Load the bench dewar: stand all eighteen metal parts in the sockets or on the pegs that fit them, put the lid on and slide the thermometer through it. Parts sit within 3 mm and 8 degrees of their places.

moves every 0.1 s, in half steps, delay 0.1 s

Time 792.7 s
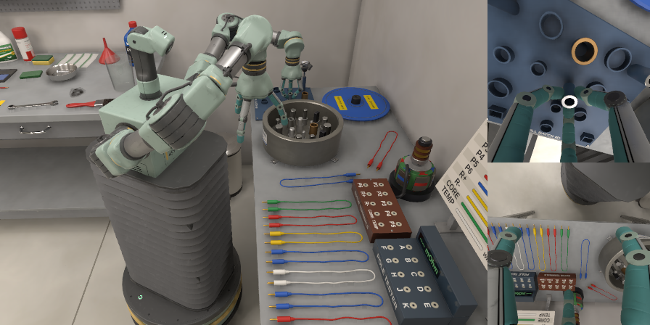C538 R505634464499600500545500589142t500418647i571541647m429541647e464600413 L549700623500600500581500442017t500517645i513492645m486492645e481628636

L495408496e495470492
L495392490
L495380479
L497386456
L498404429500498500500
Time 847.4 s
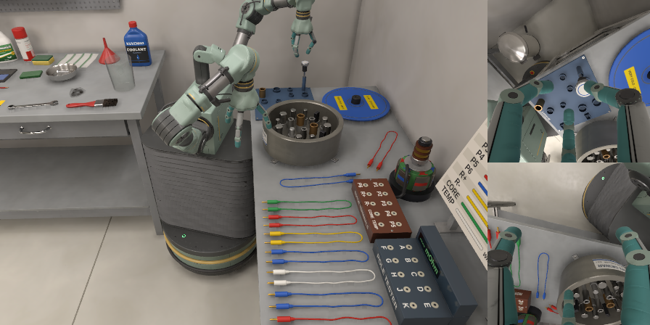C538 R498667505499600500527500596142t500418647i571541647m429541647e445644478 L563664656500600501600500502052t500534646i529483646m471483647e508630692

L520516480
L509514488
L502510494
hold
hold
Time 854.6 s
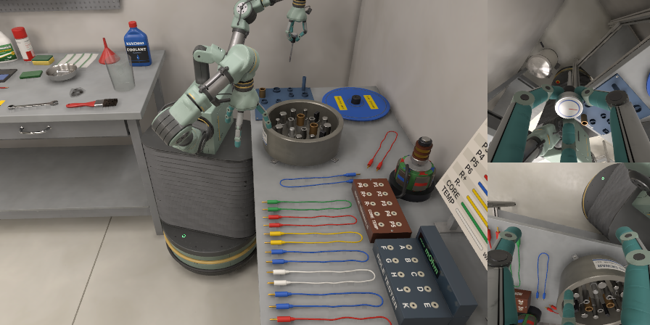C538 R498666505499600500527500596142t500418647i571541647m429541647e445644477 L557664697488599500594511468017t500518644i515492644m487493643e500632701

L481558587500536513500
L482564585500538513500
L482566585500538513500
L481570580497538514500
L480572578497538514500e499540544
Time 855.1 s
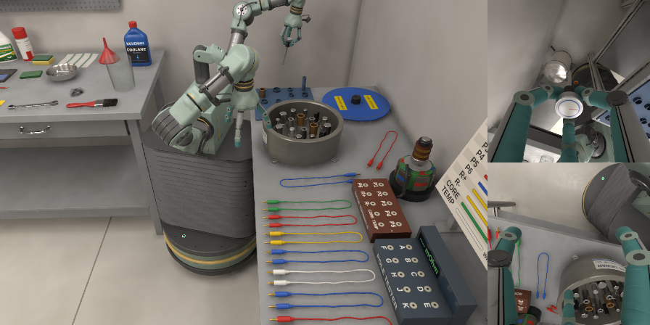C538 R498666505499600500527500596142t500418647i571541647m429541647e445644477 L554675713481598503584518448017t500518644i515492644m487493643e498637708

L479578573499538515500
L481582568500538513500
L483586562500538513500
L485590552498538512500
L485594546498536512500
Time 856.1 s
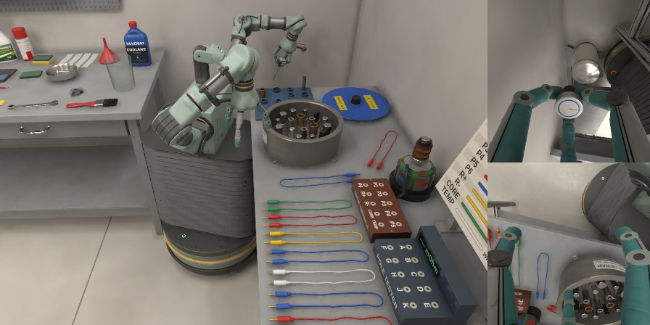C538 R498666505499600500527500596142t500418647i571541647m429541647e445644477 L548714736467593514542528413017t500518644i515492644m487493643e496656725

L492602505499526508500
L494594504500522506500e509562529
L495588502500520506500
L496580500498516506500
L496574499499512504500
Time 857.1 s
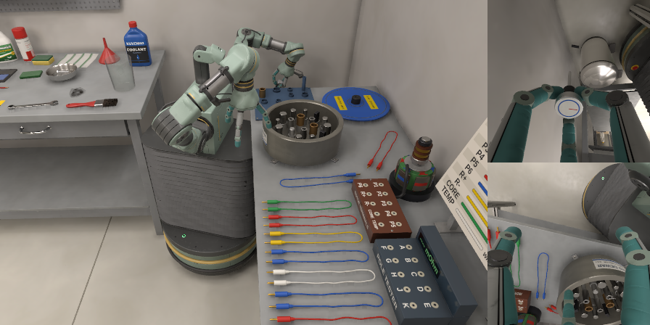C538 R498666505499600500527500596142t500418647i571541647m429541647e445644478 L546745738464591520520529406017t500518644i515492644m487493643e499676734

L496520500m506504497
L496512500
L497504501
hold
hold
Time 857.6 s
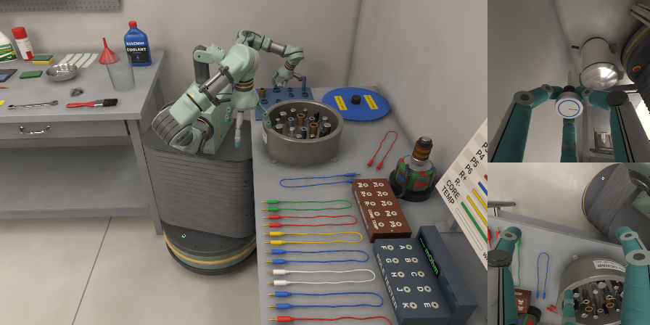C538 R498666505499600500527500596142t500418647i571541647m429541647e445644478 L546750738464591520519529406017t500518644i514492644m487493643e499679735

hold
hold
hold
L497496497
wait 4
L498502499e501512503
L498508499
L497522501
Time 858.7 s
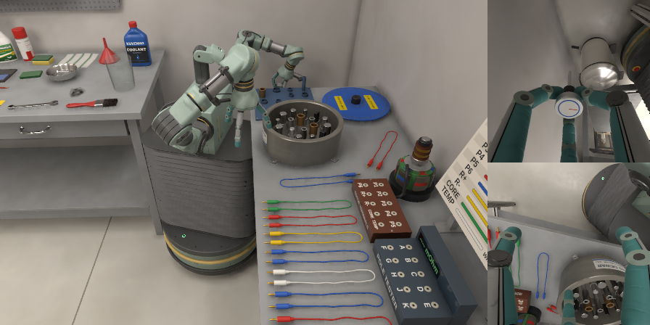C538 R498666505499600500527500596142t500418647i571541647m429541647e445644478 L546750738464591520520529406017t500518644i514492644m487493643e499679735

L497530503
L494544504
L494554504
L494566504
L494576504
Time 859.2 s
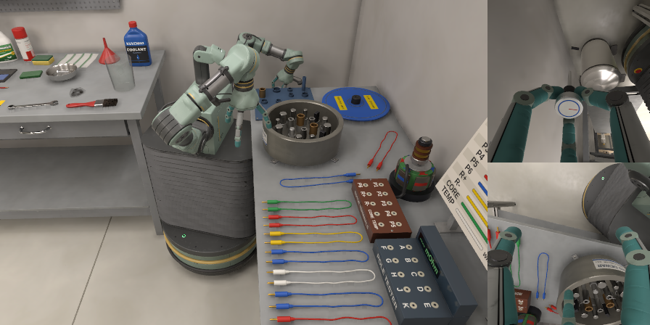C538 R498666505499600500527500596142t500418647i571541647m429541647e445644478 L545757739464591520519529406017t500518644i514492644m487493643e500684736

L494588504
L492596505
L492600505
L490600505
L487600501
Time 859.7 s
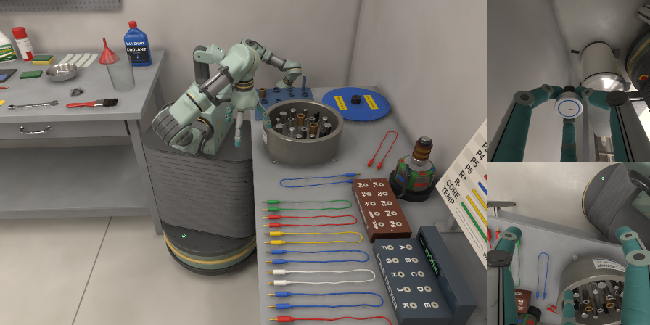C538 R498666505499600500527500596142t500418647i571541647m429541647e445644478 L544775740464591520520529406017t500518644i514492644m487493643e502693737

L484600503
L480600503
L477598504
L476598506i493506496m506503497
L476598506
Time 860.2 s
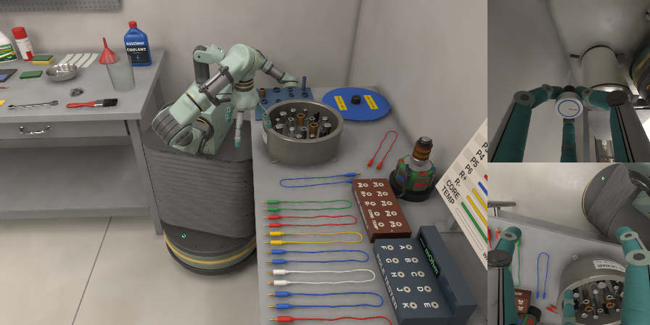C538 R498666505499600500527500596142t500418647i571541647m429541647e445644478 L542794740464591520519529406017t500518644i514492644m487493643e504704737

L473598509
L471598510
L471596510
L471596509
L471594509
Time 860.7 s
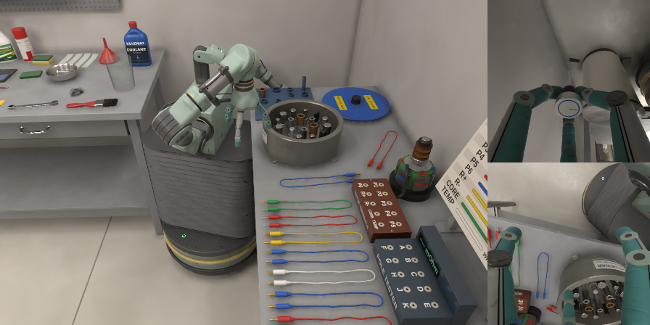C538 R498666505499600500527500596142t500418647i571541647m429541647e445644478 L537814742464591520520529406017t500518644i515492644m487492643e506715736

L469592508
L470584506
L471578504
L475568504
L479562505t501495498i494504497m503502499
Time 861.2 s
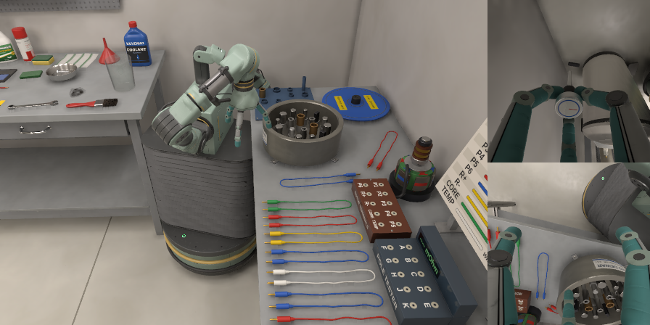C538 R498666505499600500527500596142t500418647i571541647m429541647e445644478 L531834744464591520520529406017t500518644i515492644m487492643e505728734

L482554504t501496498i495503497m501501499
L483546505t501497499i496503498m501501500
L486538503
L489530502t501494498i494505498m504502499
L491522501
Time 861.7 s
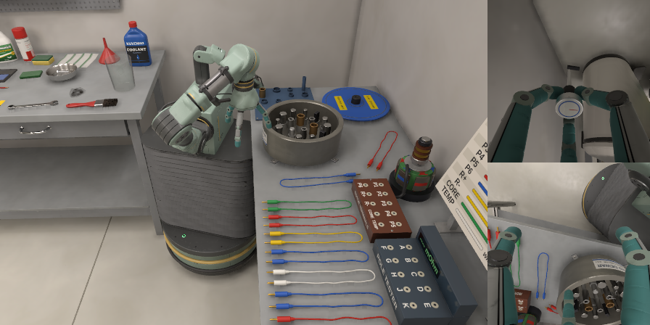C538 R498666505499600500527500596142t500418647i571541647m429541647e445644478 L527845745464591520520529406018t500518644i514492644m486492644e505737731

L493514502i495504498
L496506500t501496498i497503498m502501499
Lt500498499i499502499m500500501
Lt500499500i500501500m499499501
hold
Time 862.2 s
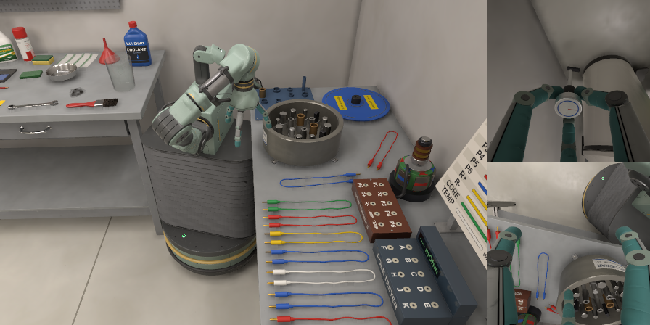C538 R498666505499600500527500596142t500418647i571541647m429541647e445644478 L526849745464591520519529406019t500518645i515491645m486492645e504740730

hold
Lt500499500m502501499
Li500501500m501501499
Lt500500501
L500496500m498499501
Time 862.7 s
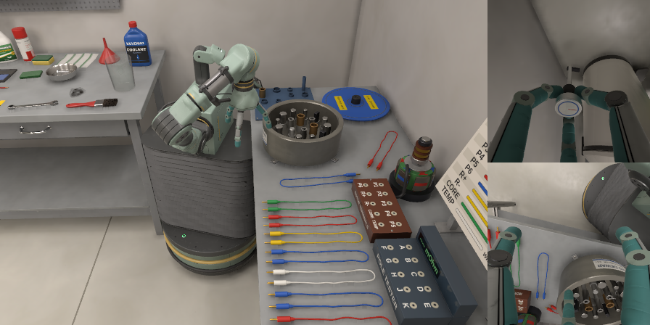C538 R498666505499600500527500596142t500418647i571541647m429541647e445644478 L526850745464591520519529406020t500519646i516491645m486491645e504740730

Li500499500
Lm499500501
hold
hold
R498504499 L500502500i500500501
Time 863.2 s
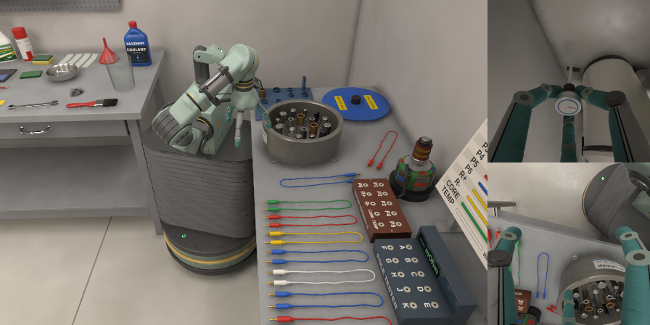C538 R498666505499600500527500596142t500418647i571541647m429541647e445644478 L526849745464591520519529406022t500519646i517490646m484491646e504740730

R498516499e503518497 L500514500e505516498
R496534499e503536497 L500534500e505534498
R497550497e503552499 L499550497e505552498
R496558499e501558498 L499556497e503560499
R498552499e501554503 L498550499e500554500
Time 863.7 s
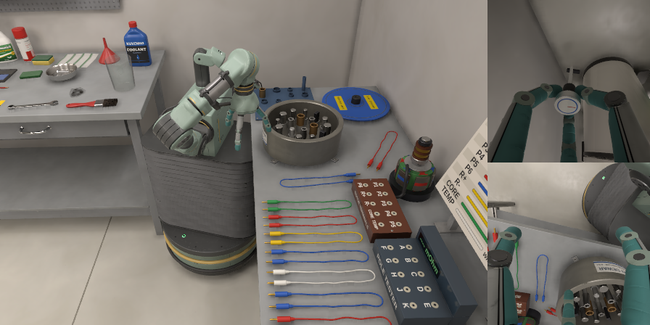C538 R498671505499600500527500596142t500418647i571541647m429541647e445649477 L526854745464591520520529406022t500519646i517490647m484491646e505745729

R498538499e500540504 L500536500e499540502
hold
L500504500
hold
R496500499
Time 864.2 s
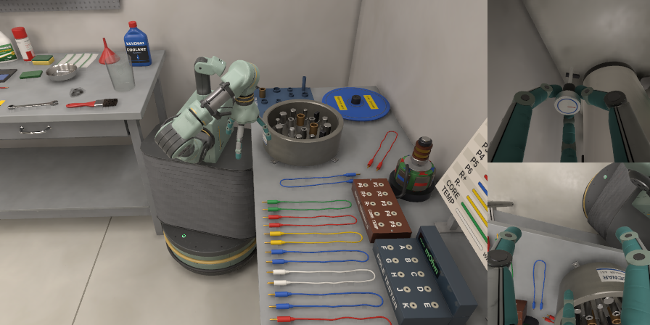C538 R498678505499600500527500596142t500418647i571541647m429541647e445656478 L526862745464591520519529406022t500519646i517490647m484491646e505752729

hold
hold
Li499501499m501500499
Lt500494497i492504496m508504496
Lt500487494i484509491m516509491
Lt500482491i478513486m521512487
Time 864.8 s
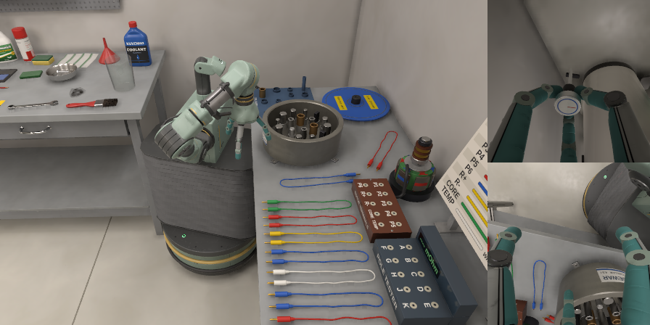C538 R498678505499600500527500596142t500418647i571541647m429541647e445656478 L526862745464591520519529406019t500518646i515491646m486492645e505752729

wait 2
L497498501t500483491i479513486m520512487
L496500500i478514486
L490504503t500482490i478514485m521513486
L486508503i477514484
L481512506t500481490i477515484m522513485
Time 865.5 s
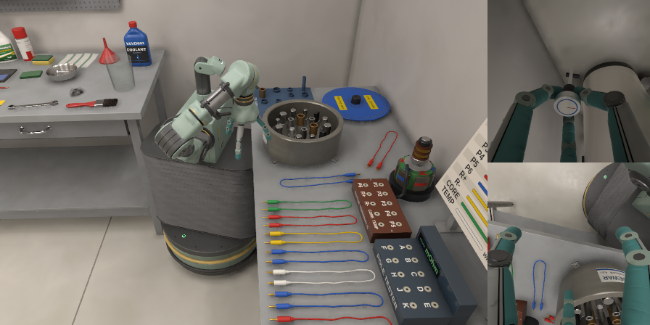C538 R498678505499600500527500596142t500418647i571541647m429541647e445656477 L525862745464591520519529406016t500516645i514491645m488493645e505752729

L478516509502500501500t500481489i476515483
L474520512m523514484
L469524514t500480488i475516482m523514483
L464528517501502503500m524514483
L462532516t500479488i474517481m524515482
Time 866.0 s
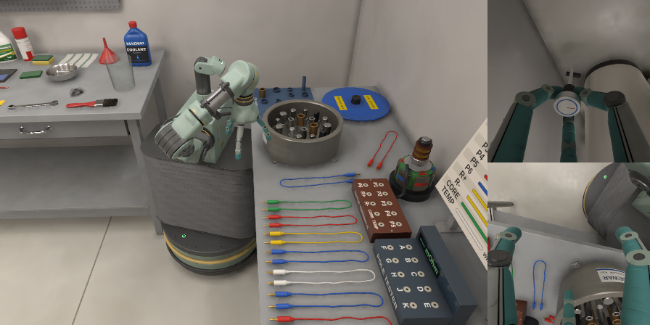C538 R498678505499600500527500596142t500418647i571541647m429541647e445656477 L521866748463591521519530406016t500516645i514491645m488493644e503755729

L460534517503504503500i474517480m525515482
L459536519i473517480m525516481
L459534519506502502500t500478487i473518479
L455534518504502501500m526516480
L453534517504502501500
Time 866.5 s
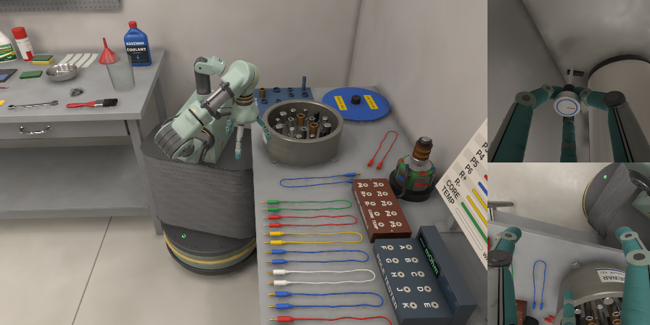C538 R498678505499600500527500596142t500418647i571541647m429541647e445656477 L513874751462590523517532407015t500516645i514491645m488493644e501760727

L451534516504504501500
L451534516
L450532515503502503500
L450530514
L449528511
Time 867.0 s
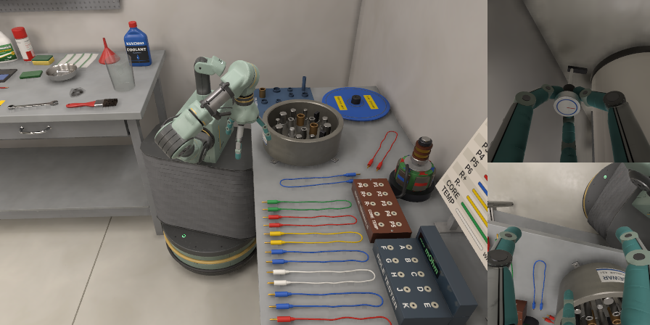C538 R498678505499600500527500596142t500418647i571541647m429541647e445656477 L503881755461588526515534407015t500516645i514491645m488493644e497766724

L452524510
L456520509
L460516509
L461512507
L464512504
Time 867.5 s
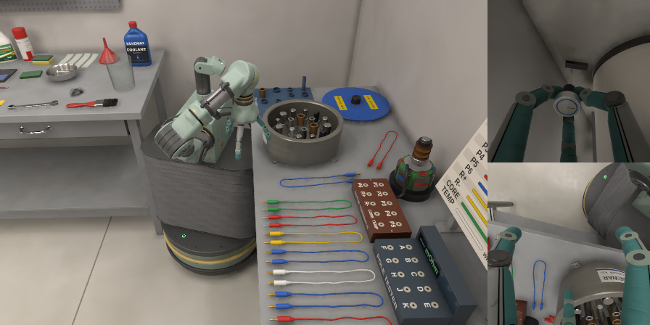C538 R498678505499600500527500596142t500418647i571541647m429541647e445656477 L495886756461588526515534407015t500516645i514491645m488493644e493771722

L466510505
L471510504
L473508503
L478508501
L481506499
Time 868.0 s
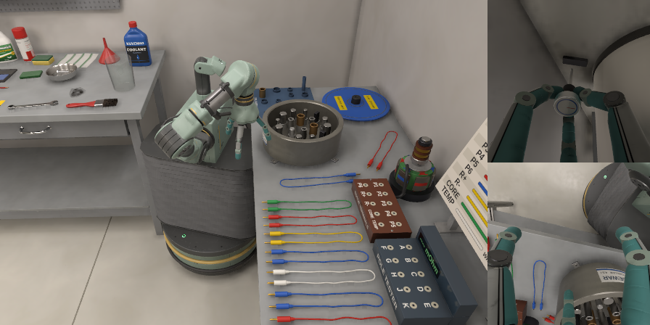C538 R498678505499600500527500596142t500418647i571541647m429541647e445656477 L488889757461588526515534407015t500516645i514491645m488493644e490773721

L485504499
hold
L496498500
L497498501
hold
hold
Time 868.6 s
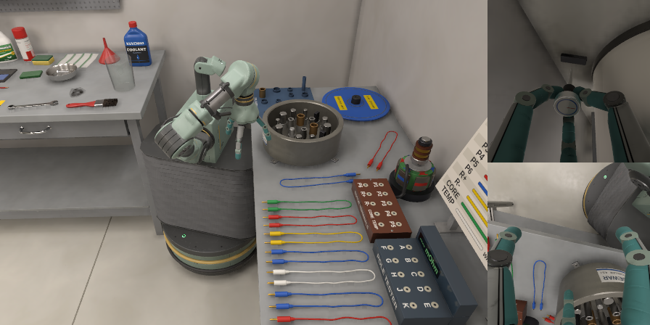C538 R498678505499600500527500596142t500418647i571541647m429541647e445656477 L486890757461588526515534407015t500516645i514491645m488493644e489774721

hold
L500498500
L500502500
L500506500i473519478m525516481
L500512500
L501514498
L499514497
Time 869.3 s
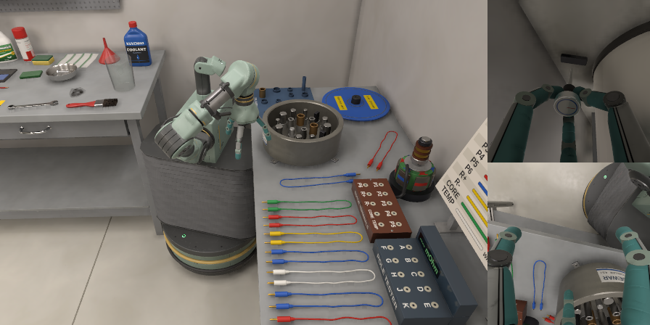C538 R498678505499600500527500596142t500418647i571541647m429541647e445656477 L485891757461588526515534407015t500516645i514492645m488493644e489775719

L500512500
L500510500
L502508501
hold
L501502498
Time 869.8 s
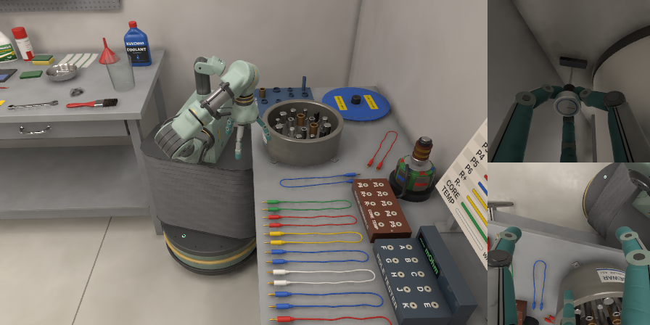C538 R498678505499600500527500596142t500418647i571541647m429541647e445656477 L485894757461588526515534407015t500516645i515492645m488493644e490780715

L503498499
L508498496
L512498496
L515498493
L516498491
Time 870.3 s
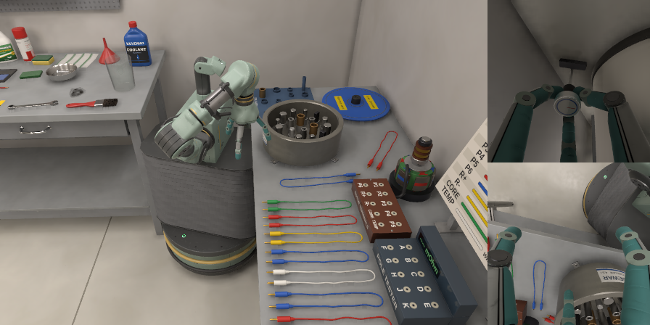C538 R498678505499600500527500596142t500418647i571541647m429541647e445656477 L486894757461588526515534407015t500516645i515492645m488493644e490781714

L518498492
L518498492
L518498492
L518498492
L518498492
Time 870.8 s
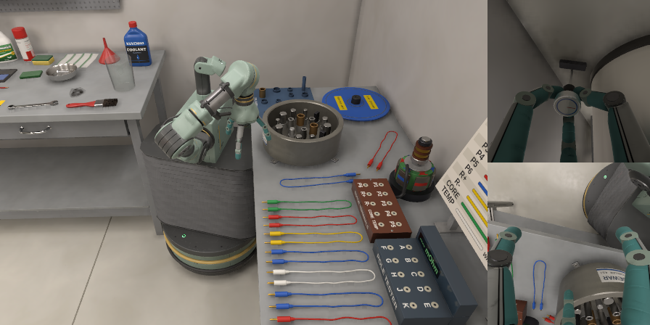C538 R498678505499600500527500596142t500418647i571541647m429541647e445656477 L490894755460588526515534407015t500516645i515492645m488493644e492781713

L515498493
L513498494
L513496494
hold
L508496496
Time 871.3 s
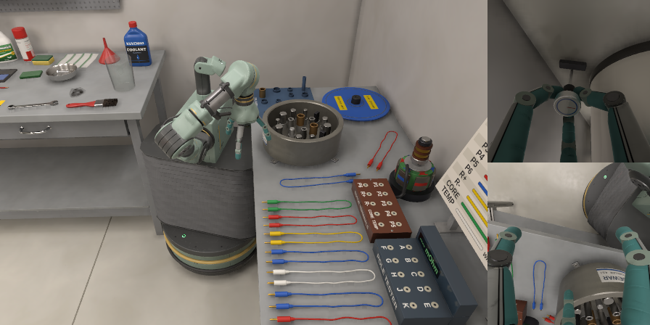C538 R498678505499600500527500596142t500418647i571541647m429541647e445656477 L493894754460588526515534407015t500516645i515492645m488493644e494781713

hold
Lt501477487m524516482
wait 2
L497500501
L494502504
L495502507
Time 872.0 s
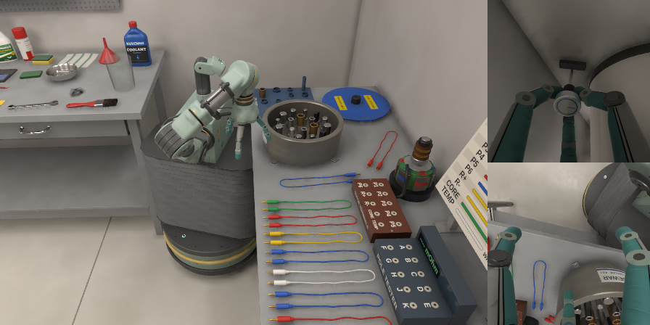C538 R498678505499600500527500596142t500418647i571541647m429541647e445656477 L494894754460588526515534407015t500516645i515492645m488493644e494781713

L499500508
hold
L505498504
L506498500
L509498499
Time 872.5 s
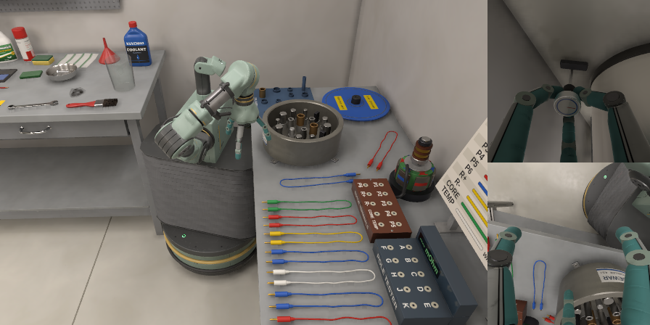C538 R498678505499600500527500596142t500418647i571541647m429541647e445656477 L493895755461588526515534407015t500516645i515492645m488493644e495783711

L510496495
L513496494t501477486m523516483
L517496494
L519496494
L521498495
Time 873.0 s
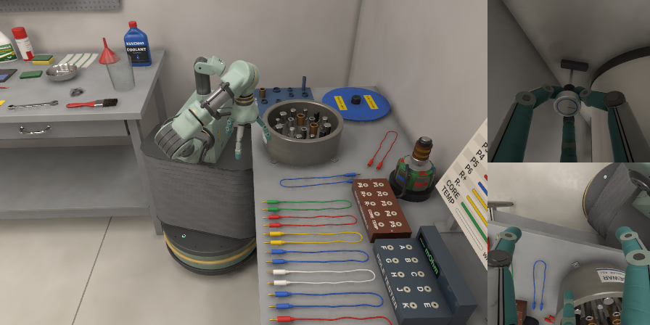C538 R498678505499600500527500596142t500418647i571541647m429541647e445656477 L496895754460588526515534407015t500516645i514492645m488493644e496783710

L519496494499502497500
L520496492
L518496492
L519496490499500497500
L519496490
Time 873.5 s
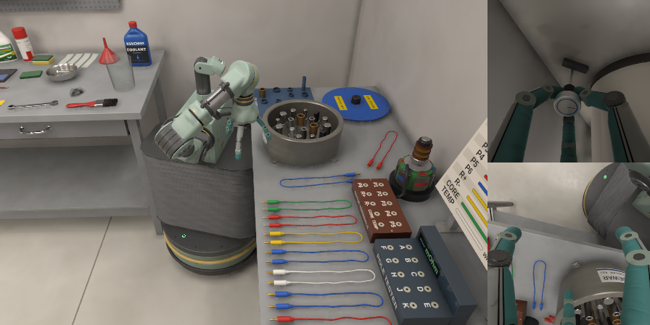C538 R498678505499600500527500596142t500418647i571541647m429541647e445656477 L500895753461589526514534407015t500516645i514492645m488493644e498783710

L517496489498500495500
L519496490
L519496490498500495500
L519496490
L517496489497500497500t501477486i472520477
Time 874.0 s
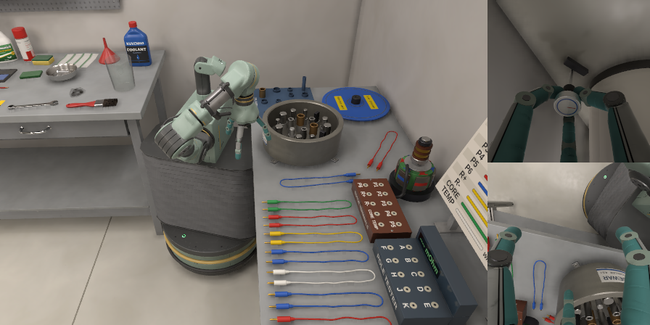C538 R498678505499600500527500596142t500418647i571541647m429541647e445656477 L503894751463590525515532407015t500516645i514492645m488493644e499782710

L517496487497500497500
L517496487497500497500
L517496487498500495500
L515496488
L512496490
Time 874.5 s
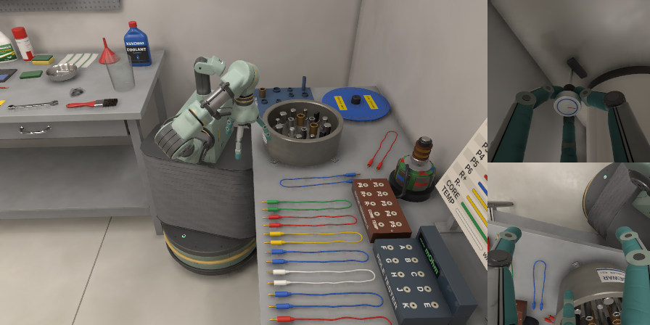C538 R498678505499600500527500596142t500418647i571541647m429541647e445656477 L507894748465591524516530406015t500516645i514492645m488493644e500781711

L510496491499500497500
L507496492
hold
L501496498
hold
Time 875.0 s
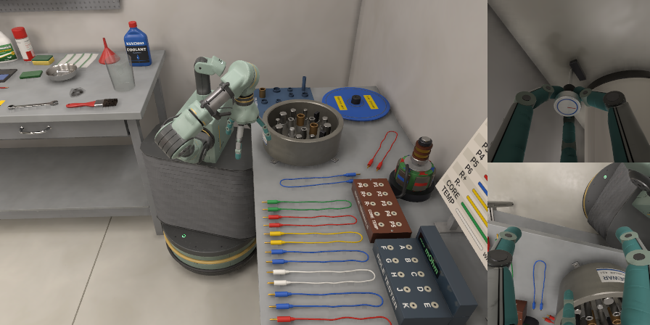C538 R498678505499600500527500596142t500418647i571541647m429541647e445656477 L509894747467591523516530406015t500516645i514492645m488493644e500780712

hold
L498494499
L496494500t501477486m522515484
L487494501t501477486
L479496499t501477486
L479496499t501477486
